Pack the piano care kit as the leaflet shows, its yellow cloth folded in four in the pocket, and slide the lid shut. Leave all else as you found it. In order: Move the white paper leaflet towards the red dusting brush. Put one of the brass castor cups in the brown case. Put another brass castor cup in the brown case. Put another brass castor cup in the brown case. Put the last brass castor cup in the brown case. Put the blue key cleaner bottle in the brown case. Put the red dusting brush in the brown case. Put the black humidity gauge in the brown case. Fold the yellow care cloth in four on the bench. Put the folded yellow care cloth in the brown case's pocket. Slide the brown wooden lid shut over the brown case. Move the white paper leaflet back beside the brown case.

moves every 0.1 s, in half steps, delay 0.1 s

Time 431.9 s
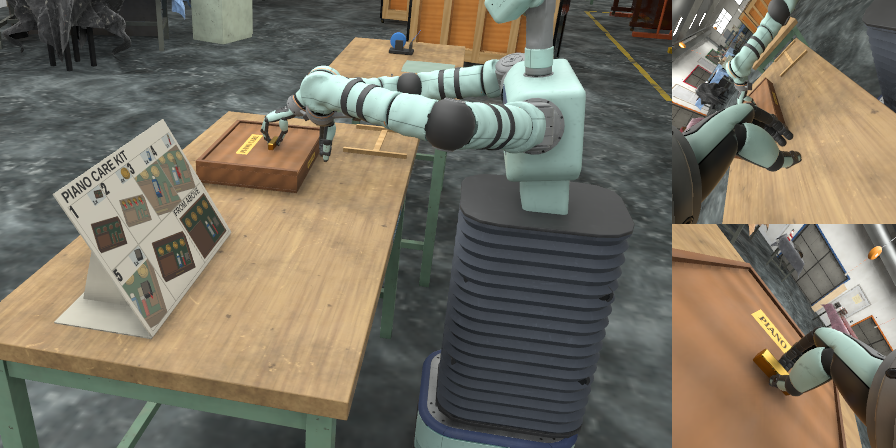C527 R460664697487599505401486510010t510526604i514548604m503549605e560627720 L499635594501600502502502400019t513476605i518445606m504445606e554591527

R504496502
hold
hold
hold
hold
hold
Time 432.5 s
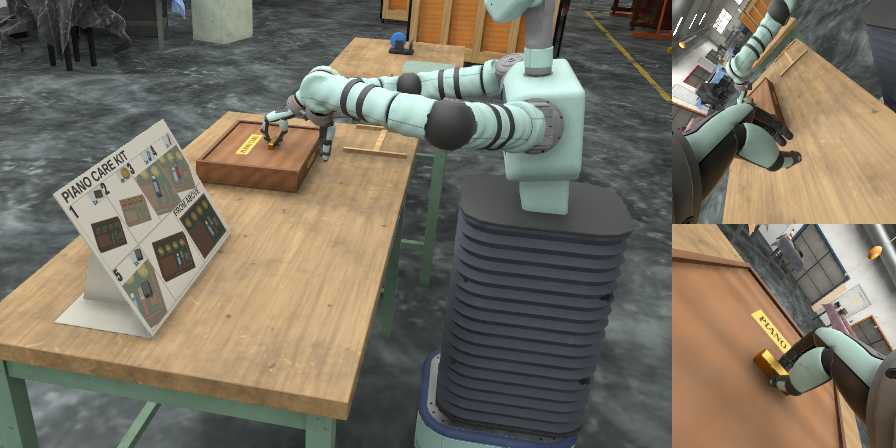C527 R460664698487599505401486510011t511525604i514548605m503549605e560627721 L499635594501600502502502400019t513476605i518445606m504445606e554591527

Rt502521493i503486495m500496498
Rt500507498i501496498m500499499
Rt500499500i499500500m500501500
Ri498501500m500501500
Rt500498500i499501500m500502500
R504498502t500498500i499502500m500502500
Rt500495500i500506500m500506500
Rt501491499i501512500m500512500
Rt502489500i501515500m500513500
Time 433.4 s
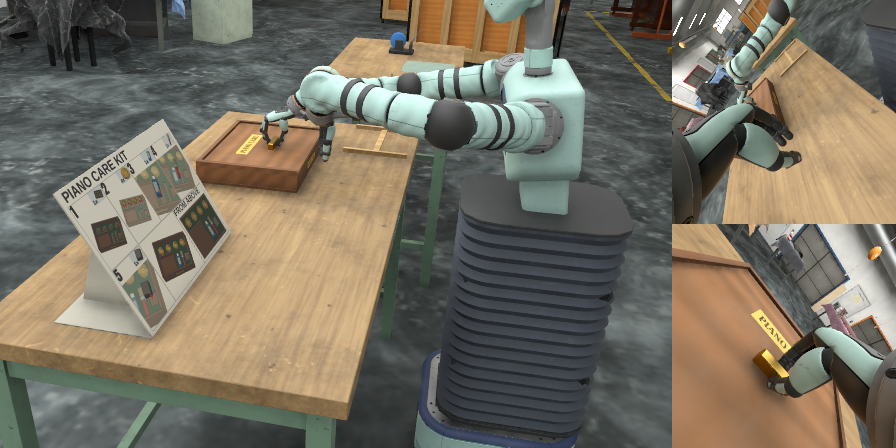C527 R460664698487599505402486510019t511521604i513552605m503553605e560627721 L499635594501600502502502400019t513476605i518445606m504445606e554591527

Ri502512500m501511500
Ri503507500
Ri503503500
hold
hold
